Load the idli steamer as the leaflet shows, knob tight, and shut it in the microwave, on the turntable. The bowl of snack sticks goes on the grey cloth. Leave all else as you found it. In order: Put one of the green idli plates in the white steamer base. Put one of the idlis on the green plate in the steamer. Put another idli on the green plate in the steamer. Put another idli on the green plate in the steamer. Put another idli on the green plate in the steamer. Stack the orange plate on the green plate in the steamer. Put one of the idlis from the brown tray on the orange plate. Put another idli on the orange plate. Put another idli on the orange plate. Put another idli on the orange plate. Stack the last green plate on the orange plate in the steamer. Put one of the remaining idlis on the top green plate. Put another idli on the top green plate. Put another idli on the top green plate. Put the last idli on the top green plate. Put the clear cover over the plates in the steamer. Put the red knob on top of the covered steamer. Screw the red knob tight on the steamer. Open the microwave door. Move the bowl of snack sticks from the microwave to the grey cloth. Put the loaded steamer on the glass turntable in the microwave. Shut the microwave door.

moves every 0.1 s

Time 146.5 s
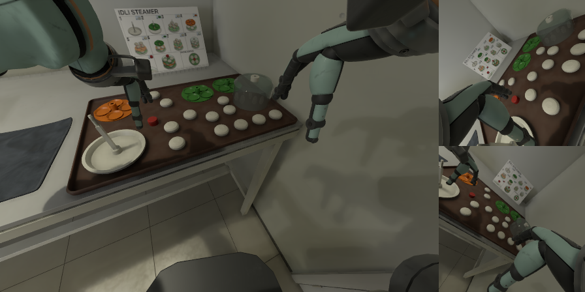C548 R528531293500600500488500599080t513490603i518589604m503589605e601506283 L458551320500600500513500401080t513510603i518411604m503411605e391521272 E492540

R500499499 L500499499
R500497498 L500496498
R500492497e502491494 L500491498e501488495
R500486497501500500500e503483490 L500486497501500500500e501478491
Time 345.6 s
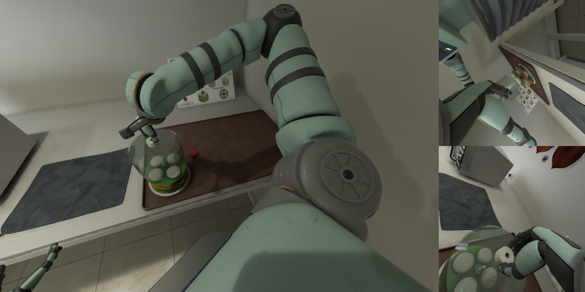C547 R449581330500600500428500569026t513521604i519560605m503558604e532517345 L395603258466521592406500465080t513510603i518411604m503410605e401576141 E456547

R501510499
R500503500
R501500500t504520494i498483495
hold
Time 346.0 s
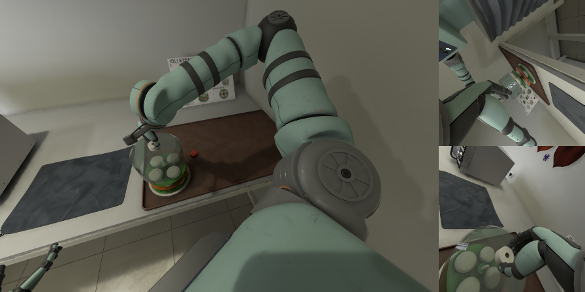C547 R449584330500600500428500569026t513521604i519560605m503558604e531519346 L395603258466521592406500465080t513510603i518411604m503410605e402576141 E456547

hold
hold
hold
R502498500
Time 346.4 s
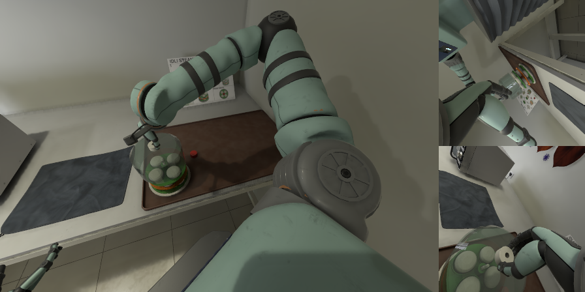C547 R449584330500600500428500569026t515520604i518560605m503557604e531519346 L395603258466521592406500465080t513510603i518411604m503410605e401576141 E456547

R503498500
hold
Rt501520494m501497499
hold
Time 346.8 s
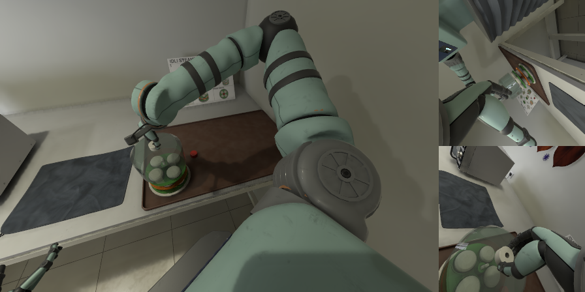C547 R449584330500600500428500569026t515520604i518560605m503557604e531519346 L395603258466521592406500465080t513510603i518411604m503410605e401576141 E456547

hold
R502500501499500501500
R502502503498500501500
R502510503
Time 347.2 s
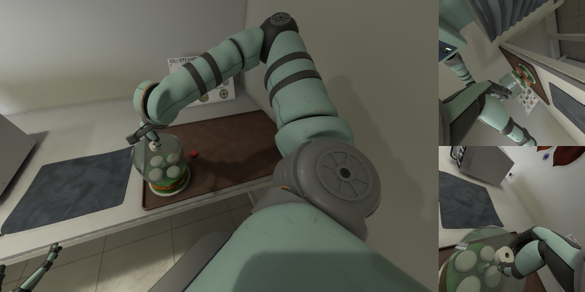C547 R450585331499600498428501569026t514520604i518560605m504557604e532520346 L395603259466521592406500465080t513510603i518411604m503410605e401576141 E456547

R501518501499500501500
R501522500
R502521500
R502516500
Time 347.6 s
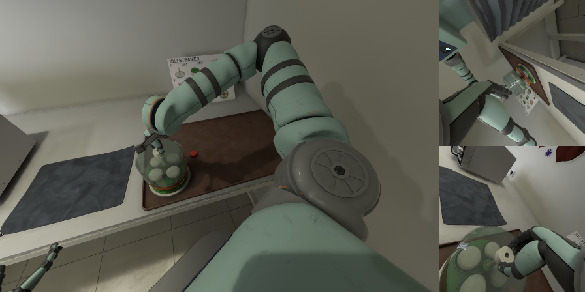C547 R449593331499600497428501569026t514520604i518560605m504557604e530525348 L395603258466521592406500465080t513510603i518411604m503410605e401576141 E456547

R502511499t500520494i499484496
R502505499
hold
hold
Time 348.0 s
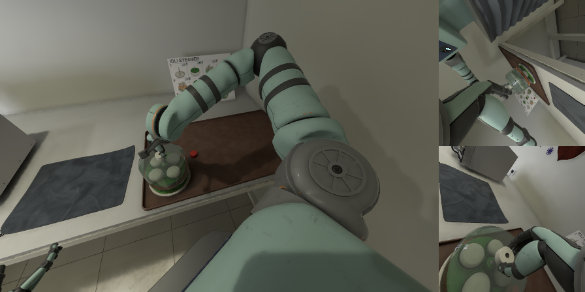C547 R450598331499600497428501569026t513521604i518560605m504558604e530528349 L395603258466521592406500465080t513510603i518411604m503410605e401576141 E456547

hold
R501499500
hold
R501501500
